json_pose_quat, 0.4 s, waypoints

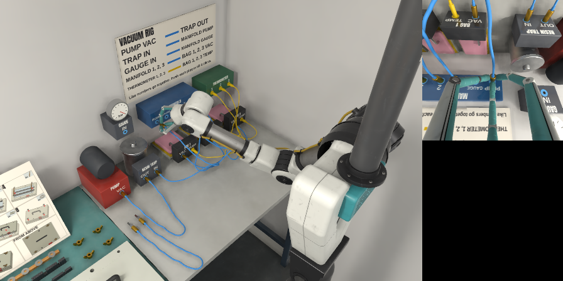R 783 -186 202, 74 -2 -67, 36 86 36, 12, tips 0 -13 199, 12 7 199, -9 4 199. Base. Camera -149 555 1101, 51 -57 -64, -74 -67 0
{"arm": {"position": [0.783, -0.186, 0.202], "rotation": [0.393, 0.247, 0.880, 0.096], "gripper": 0.012, "thumb": [0.000, -0.013, 0.199], "index": [0.012, 0.007, 0.199], "middle": [-0.009, 0.004, 0.199]}, "base": [0.000, 0.000, 0.000]}

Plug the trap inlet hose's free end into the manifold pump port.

{"arm": {"position": [0.790, -0.187, 0.201], "gripper": 0.000, "thumb": [0.000, -0.008, 0.198], "index": [0.007, 0.001, 0.196], "middle": [-0.008, 0.004, 0.199]}}
